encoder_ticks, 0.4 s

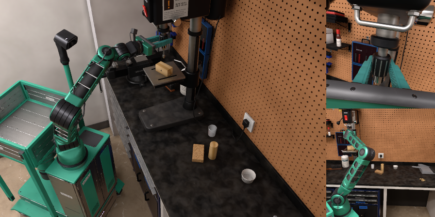R joints 42 36 132 102 34 0 -29, 665 411 564, 50 86 -8, 86 -50 0, 43. Camera 1186 -859 1329, -29 68 -68, 92 39 -1
2531,2455,3552,3213,2435,2051,1718,43

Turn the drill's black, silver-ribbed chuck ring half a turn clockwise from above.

2533,2326,3565,3202,2615,1986,1864,33
